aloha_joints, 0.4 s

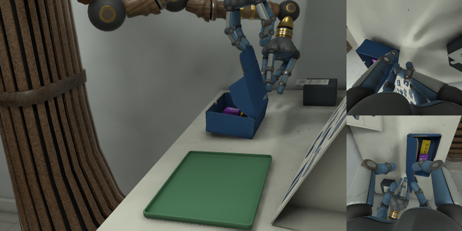R joints -40 23 11 94 -10 -109 -108, 639 75 1075, 16 -1 -99, -69 72 -12, 67, tips 0 -44 179, 43 -1 178, 0 42 178, -44 0 179. L joints 4 28 17 56 16 -99 -131, 678 255 885, -13 -47 -87, 37 79 -48, 0, tips 0 -28 161, 32 -5 189, -1 -36 190, -24 -3 188. Torso joints 624. Base. Camera 837 -1153 1254, -35 89 -30, 94 34 -9
[0.061, 0.486, 0.299, 0.984, 0.286, -1.731, -2.287, 0.00, 0.000, -0.028, 0.161, 0.032, -0.005, 0.189, -0.001, -0.036, 0.190, -0.024, -0.003, 0.188, -0.697, 0.406, 0.186, 1.642, -0.168, -1.898, -1.885, 0.34, 0.000, -0.044, 0.179, 0.043, -0.001, 0.178, 0.000, 0.042, 0.178, -0.044, 0.000, 0.179, 0.624, 0.000, 0.000, 0.000]

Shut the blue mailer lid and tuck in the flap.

[0.063, 0.489, 0.298, 0.979, 0.286, -1.730, -2.288, 0.00, 0.000, -0.030, 0.159, 0.032, -0.005, 0.189, -0.001, -0.032, 0.190, -0.032, -0.003, 0.189, -0.694, 0.399, 0.185, 1.629, -0.169, -1.863, -1.884, 0.35, 0.000, -0.044, 0.179, 0.044, 0.001, 0.179, 0.000, 0.045, 0.179, -0.044, 0.001, 0.179, 0.623, 0.000, 0.000, 0.000]
